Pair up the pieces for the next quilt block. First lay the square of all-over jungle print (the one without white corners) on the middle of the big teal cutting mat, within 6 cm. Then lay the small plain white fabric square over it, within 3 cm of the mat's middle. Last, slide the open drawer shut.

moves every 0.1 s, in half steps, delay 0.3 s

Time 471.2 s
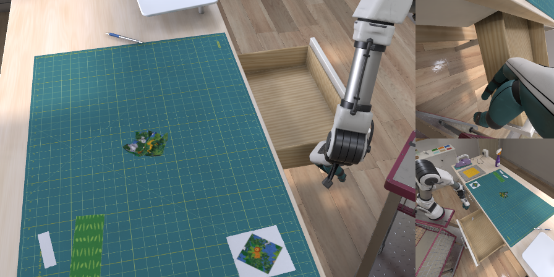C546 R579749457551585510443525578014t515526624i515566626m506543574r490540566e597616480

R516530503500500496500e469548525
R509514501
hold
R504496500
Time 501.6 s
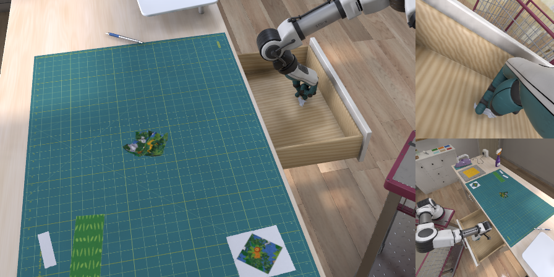C546 R571760550500600501600500501000t508558617i520534618m506548568r490542557e628666546

R502492499500468500500t502473504i500529504r500500505
R504492499500464500500t504489502i499511500m500499502
R504494499500462500500t504497501
R503494497500460500500t503500501i498499499
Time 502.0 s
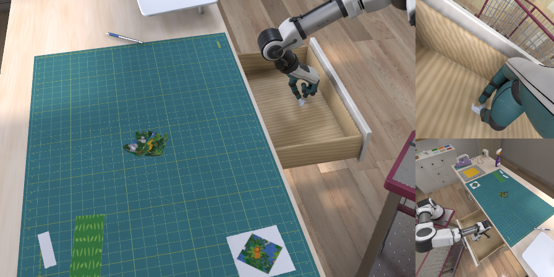C546 R571759549500600501599500511011t509529621i518565627m506544573r490540563e628664545

R505494496500462500500t502501501
R504494499500462500500i499499499
R504496499500460500500t501501500
R503496497500460500500t501501500
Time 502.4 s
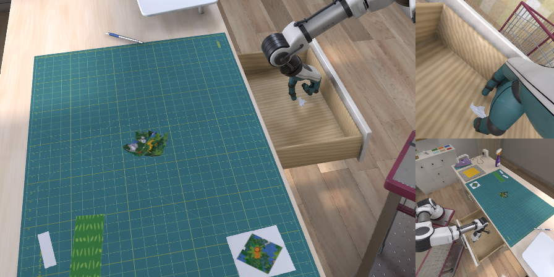C546 R571758549500600501592500538026t513518623i517576627m506543575r490541566e630661544

R503496497501462502500i500499499
R502498499503462501500t501501501i499499500
R502498499502462499500i499499500
R503498497500460500500
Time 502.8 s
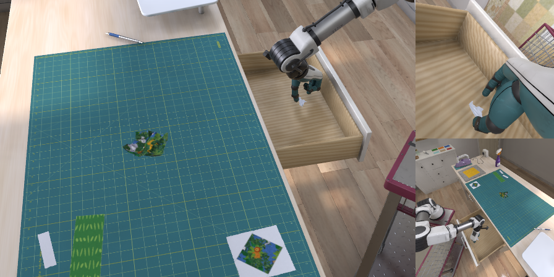C546 R571757548500600500577500563025t514519624i516575626m506543575r490541566e632657544

R505496496500460500500
R503496497500462500500
R501496497500460500500
R502498499500462500500
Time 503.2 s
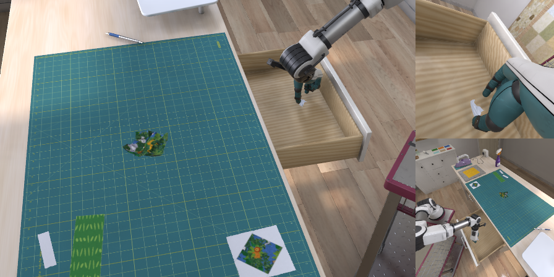C546 R571757548500600501556499583023t515520625i515574626m506543575r490541566e636654543

R504498499500462500500
R504498499501462502500
R504498499501462502500
R504498499500464500500
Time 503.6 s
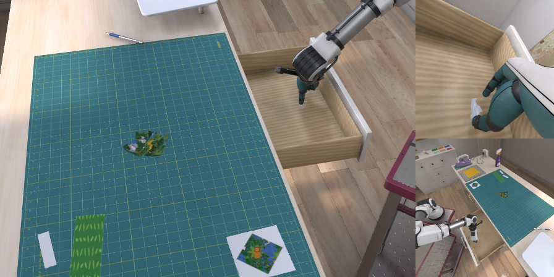C546 R571757547500600501529499596023t515520625i515574626m506543575r490541566e641651542

R502498499500470500500
R502498499498476501500e527502503
R502498499498482501500
R504498499501486502500
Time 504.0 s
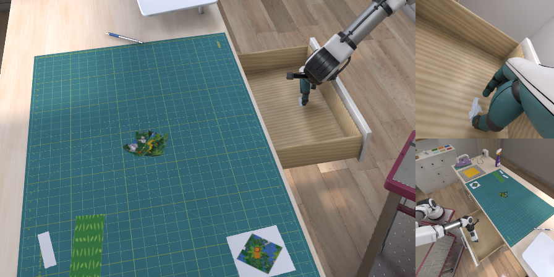C546 R572758547500600501502499600023t515520625i515574626m506543575r490541566e647649542

R502498499501492502500
hold
hold
R503496501500500500500
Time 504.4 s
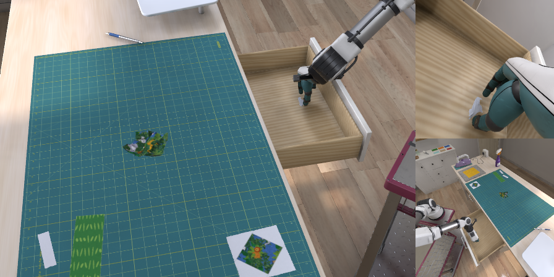C546 R571758547499600501487499599023t515520625i515574626m506543575r490541566e651649542

hold
Rt500503500i500497500
R499500498500504500500t500505499i500494499m500500499
R495502498500508500500t500502500i500498500
R495506498500510500500m500501500
R497508497500508500500
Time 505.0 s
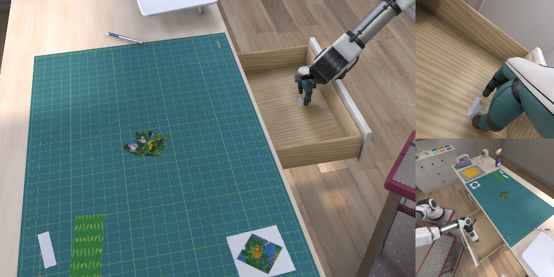C546 R572758547499600501486499599022t515521625i515573626m506543575r490541566e652649542

R499506498500506500500
R500504500
R501504502
R503504501
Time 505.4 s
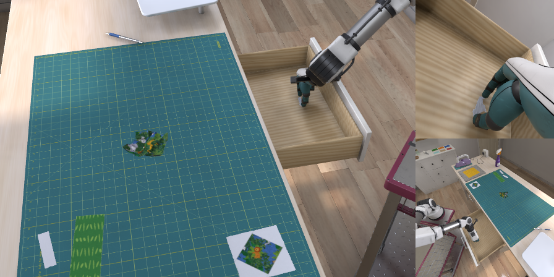C546 R570759546500600501492499600020t515523625i515571626m506544574r490541566e648651543

hold
R503502501
hold
hold
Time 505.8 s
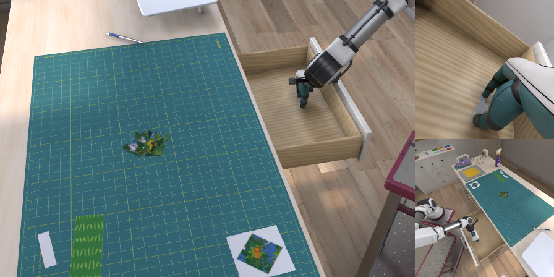C546 R570760546500600501493499600020t515523625i515571626m506544574r490541566e647652543

Rt501505500i500495500
Rt501506499i501493499
Rt501513497i501487497m500500497r500500497
Rt502520495i502482495
Rm500500497r500500497
Rt499493502i498509502m500500502r500500502
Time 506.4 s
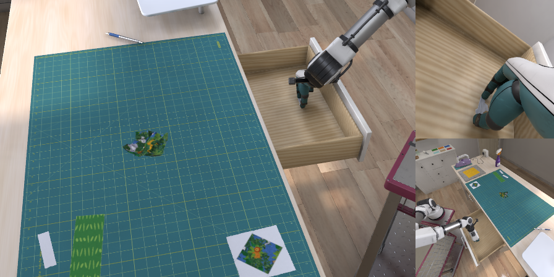C546 R570760546500600501493499600015t515525624i516566625m506544574r490541566e647652543

Ri498514504
hold
Rt499492502i499506502m500500501
Ri499505501
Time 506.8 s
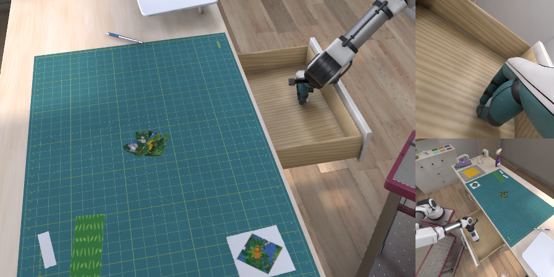C546 R570761546500600501493499600000t516536622i516559623m506544573r490541564e647652543

R503498501t500495501i499505501
Rt500495501i499505500
hold
hold
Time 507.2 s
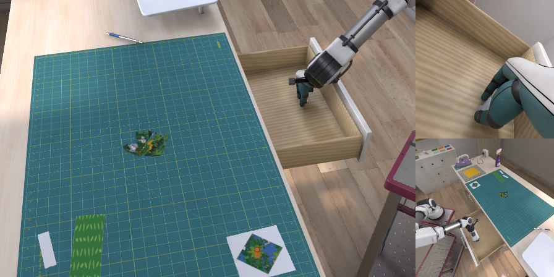C546 R570760546500600501493499600011t515528624i515565626m506544574r490541566e647652543

Ri500499500
R502498499t500492500i500502500
R502494499i500502500
R502492499500502500500t500493500
R504488499t501500500
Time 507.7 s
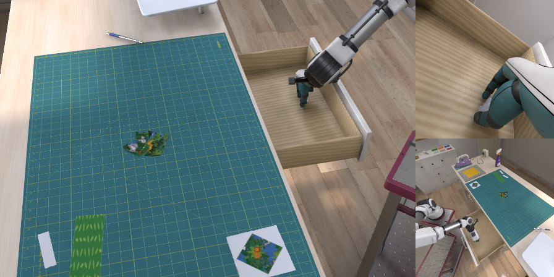C546 R570760547500600501493499600015t515526625i515569626m506544574r490541566e647652543

R503486501498508501500t500503500
R503488501498516501500t500504500
R502492499500526500500
R502494499500534500500
